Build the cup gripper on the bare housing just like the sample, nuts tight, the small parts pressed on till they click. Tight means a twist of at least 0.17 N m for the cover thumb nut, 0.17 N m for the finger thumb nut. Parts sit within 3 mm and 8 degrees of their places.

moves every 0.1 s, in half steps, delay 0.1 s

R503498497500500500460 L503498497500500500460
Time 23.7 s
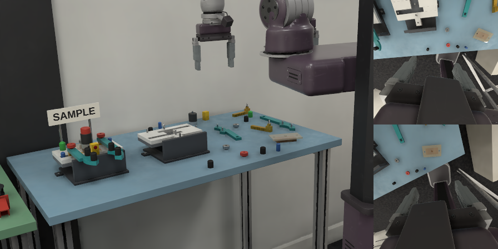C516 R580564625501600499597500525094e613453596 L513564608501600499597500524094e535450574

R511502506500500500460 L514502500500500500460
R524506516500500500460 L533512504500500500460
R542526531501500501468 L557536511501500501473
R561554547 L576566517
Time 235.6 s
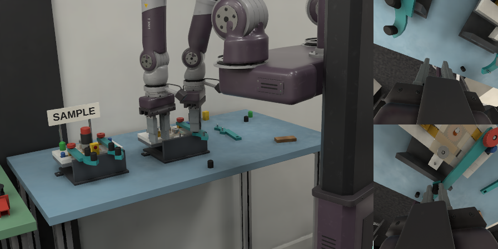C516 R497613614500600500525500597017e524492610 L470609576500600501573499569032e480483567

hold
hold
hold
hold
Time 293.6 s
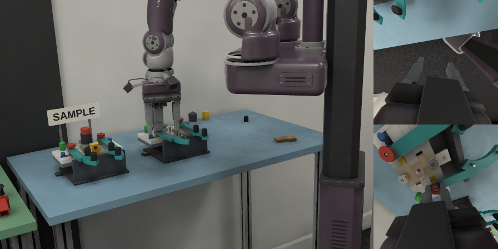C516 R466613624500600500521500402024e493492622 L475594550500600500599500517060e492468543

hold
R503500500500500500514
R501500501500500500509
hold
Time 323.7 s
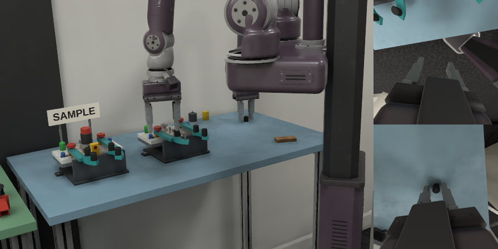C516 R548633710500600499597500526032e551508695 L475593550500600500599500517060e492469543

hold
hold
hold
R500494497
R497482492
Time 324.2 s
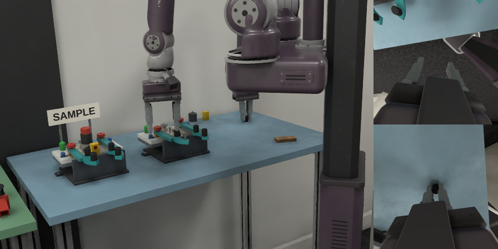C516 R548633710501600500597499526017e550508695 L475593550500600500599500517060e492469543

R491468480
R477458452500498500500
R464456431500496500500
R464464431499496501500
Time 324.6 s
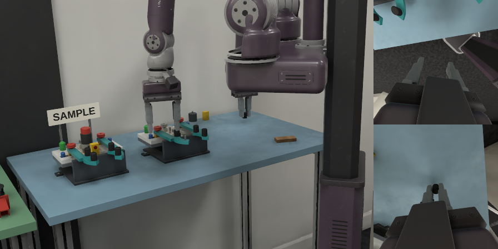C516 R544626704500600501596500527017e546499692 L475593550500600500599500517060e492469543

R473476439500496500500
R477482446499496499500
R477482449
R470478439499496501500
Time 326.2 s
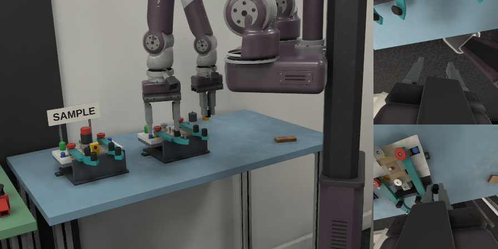C516 R505605627501600501590499544017e496478625 L475594550500600500599500517060e492469543

R440490384497492500500
R443496390497494500500
R450504403497494500500
R460514424499494501500
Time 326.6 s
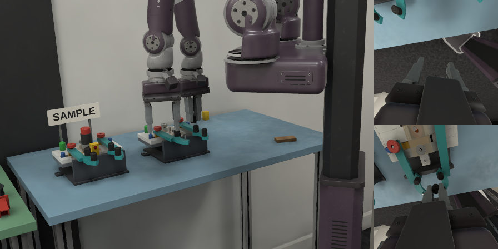C516 R495603607501600501588499547017e496476607 L475594550500600500599500517060e492469543

R474524452
R484522476
R494510492
Re521506504
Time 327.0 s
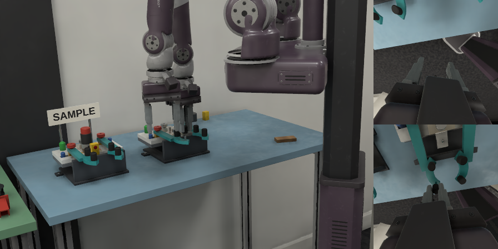C516 R489607595501600500587499550017e495481597 L475594549500600500599500517060e492469543

Re521502507
Re523504508
Re521504507
Re521504507
Re521504507
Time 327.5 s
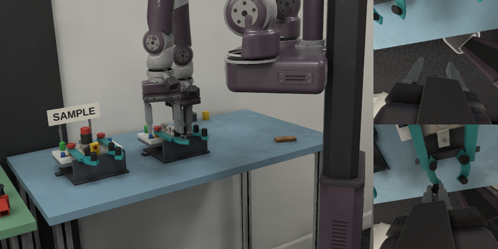C516 R488608595500600500587499550017e495481597 L475594550500600500599500517060e492469543

Re521504507
Re521504507
Re521504507
Re521504507
R503500503
Re520504508
Re520504508
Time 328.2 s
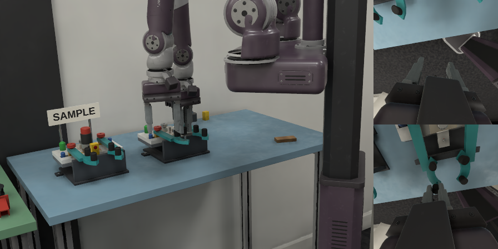C516 R488608595500600500587499550017e495481597 L475594550500600500599500517060e492469543

Re521502507
Re521502507
Re521502507
Re521502507
Re521502507
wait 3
R506502503
R507506504
R507508504
R506508503
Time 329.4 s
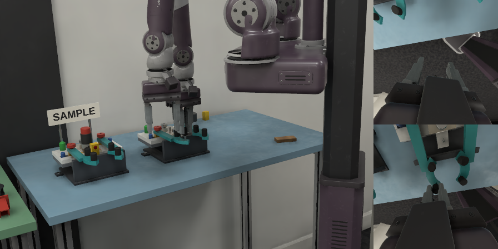C516 R489609596500600501587499550017e494482597 L475594550500600500599500517060e492469543

R504510501
R503510500
R503508500
R501508501
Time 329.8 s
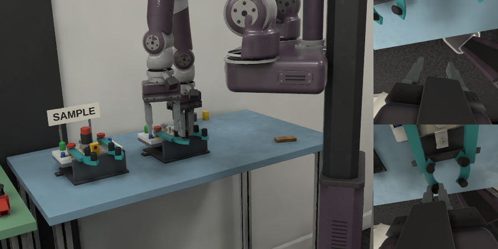C516 R489611596501600501587499550017e493485597 L475594550500600500599500517060e492469543

R501510501
R503510500
R503508500
R503512500
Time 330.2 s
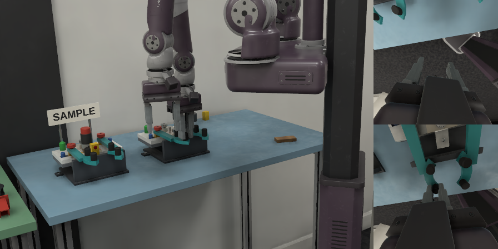C516 R489613596500600501587500550017e493486597 L475593550500600500599500517060e492469543

R503498500
hold
hold
hold
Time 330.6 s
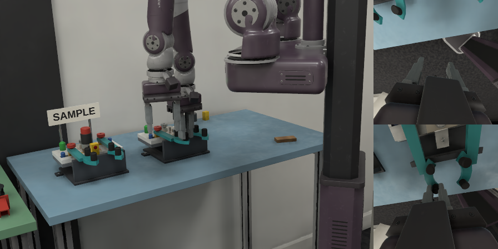C516 R489613596501600501587499550017e493486597 L475594550500600500599500517060e492469543

hold
hold
R500500500
R500500500499500501500
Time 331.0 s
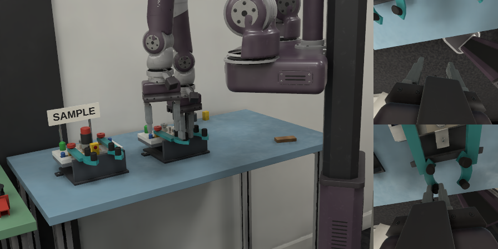C516 R489613596501600501587499550017e493486597 L475594550500600500599500517060e492469543

hold
R499500499
hold
R500500500499500501515
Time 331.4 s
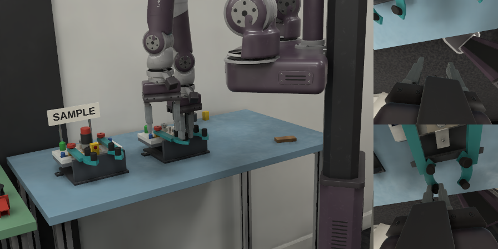C516 R489613596500600500587500550017e493486597 L475594550500600500599500517060e492469543

R500500500499500501509
hold
R503498500
R503494500
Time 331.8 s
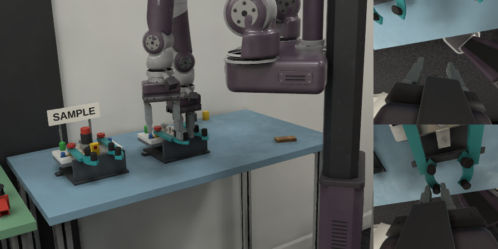C516 R489613595500600500587500550026e493486597 L475594550500600500599500517060e492469543

R504476501
R501458510501500501518
R493454550
R486464593
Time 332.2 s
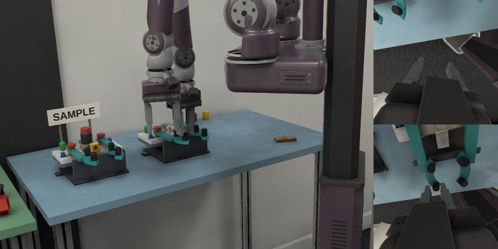C516 R489607597499600500587501550044e495479602 L475594549500600500599500517060e492469543

R480480622
R481494633
R479504637
R478506636
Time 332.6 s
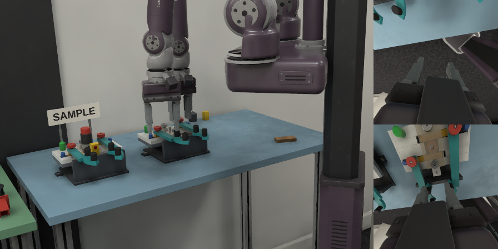C516 R485604622499600500587501550044e494478625 L475594550500600500599500517060e492469543

R476510634500500500500
R478516636
R479524634
R479530634503500500500
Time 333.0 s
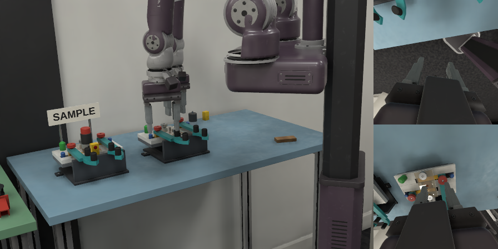C516 R479607649500600499587501550044e497484646 L475593550500600500599500517060e492468543

R481538630
R482546623
R486560610
R489566591
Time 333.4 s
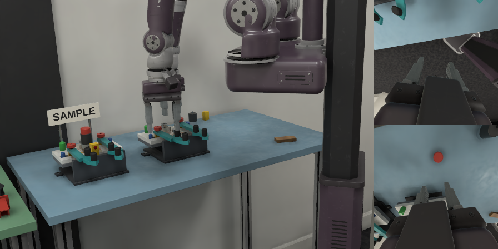C516 R475615673500600498587501550044e499494659 L475593550500600500599500517060e492468543

R493562558
R497548528
R499526507
R500508500
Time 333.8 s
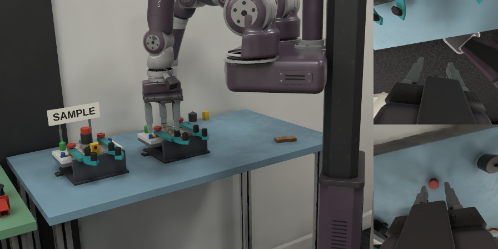C516 R473627686500600499587501550044e501509666 L475593550500600500599500517060e492468543

hold
hold
hold
hold
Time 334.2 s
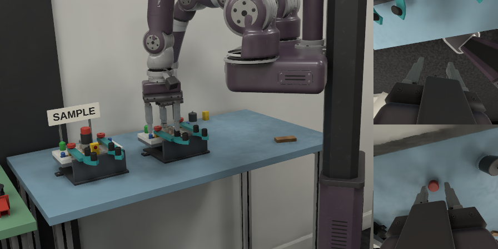C516 R473629687500600500587501550044e500511666 L475593550500600500599500517060e492468543

hold
R500496497
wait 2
R500498497
hold
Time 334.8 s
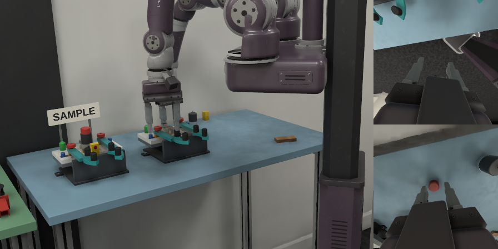C516 R473628686500600500587501550044e500510666 L475593550500600500599500517060e492468543

hold
R497502494
R496508490501500499500
R496516490
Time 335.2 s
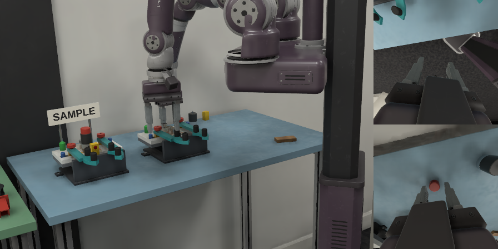C516 R473629686500600500587501550044e500511666 L475593550500600500599500517060e492468543

R499520496
R501518499
R503514500
hold
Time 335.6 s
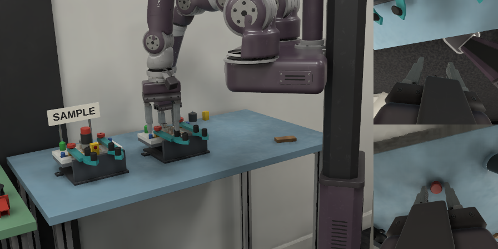C516 R472633685501600500587500550044e499515665 L475593550500600500599500517060e492468543

R501502499500500500460
R501498499501500501460
R501498499501500501471
hold
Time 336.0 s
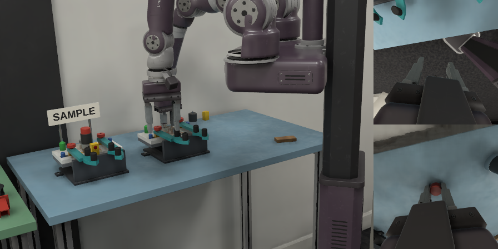C516 R472634685500600500587500550028e499516665 L475593550500600500599500517060e492468543

R501494499
R503478500
R508460506
R526444525
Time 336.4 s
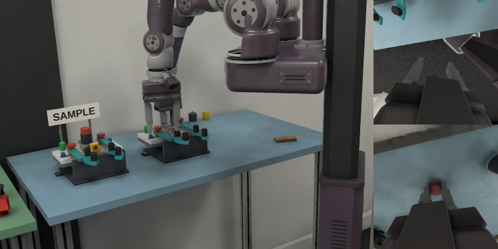C516 R472631685500600501587500550028e500512665 L475594550500600500599500517060e492468543

R547438547
R568442568499500499500
R579454579
R579470579
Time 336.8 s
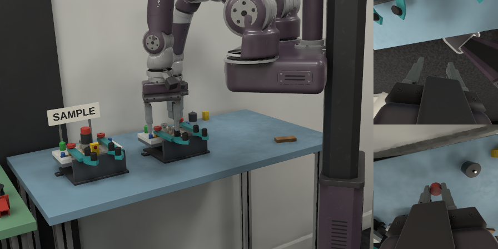C516 R483620696499600500587500550028e509501674 L475594550500600500599500517060e492468543

R572484569
R552500549
R533512530
R516510513
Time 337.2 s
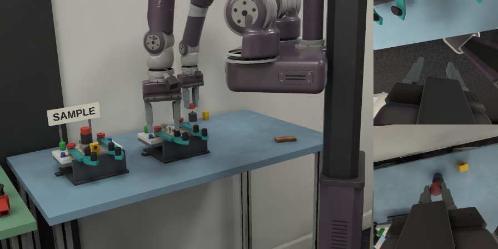C516 R495618709500600499587501550028e517502680 L476593550500600500599500517060e492469543

hold
hold
hold
hold
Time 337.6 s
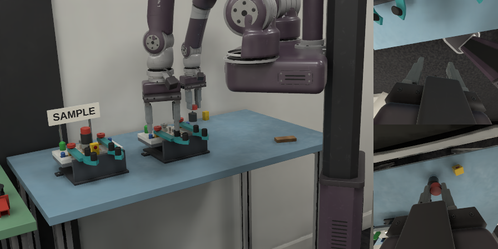C516 R496619711500600500587500550028e518503681 L475593550500600500599500517060e492469543

R500498497
R497500494
R494502492
R493504490
R496504493
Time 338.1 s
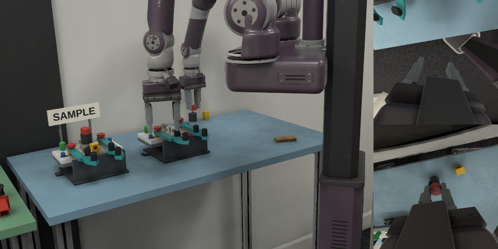C516 R495619710500600500587500550028e517503680 L475593550500600500599500517060e492469543

R500506494
R501508496
R501508499
R501508499
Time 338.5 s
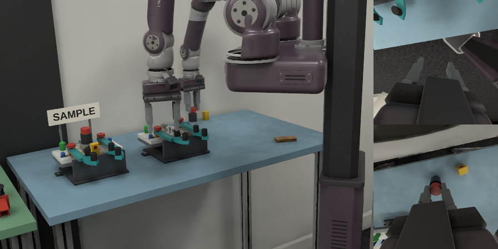C516 R495621709500600500587500550028e517504680 L475593550500600500599500517060e492468543

R501508499
R500508497
R500512497
hold
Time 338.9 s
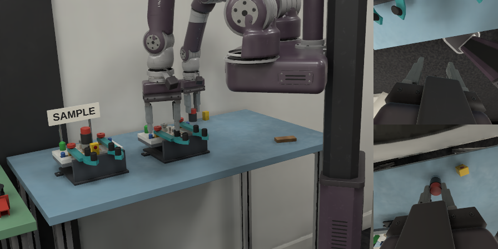C516 R495622709500600500587500550028e516506680 L476593550500600500599500517060e492469543

R501498499
hold
hold
hold
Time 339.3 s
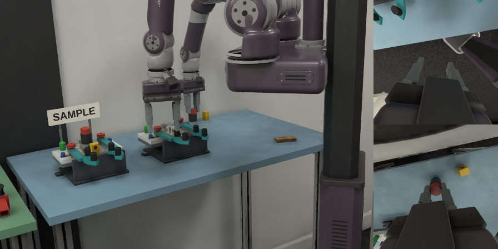C516 R495623709500600500587500550028e516506680 L475594550500600500599500517060e492469543

hold
hold
R500498497500500500520
hold
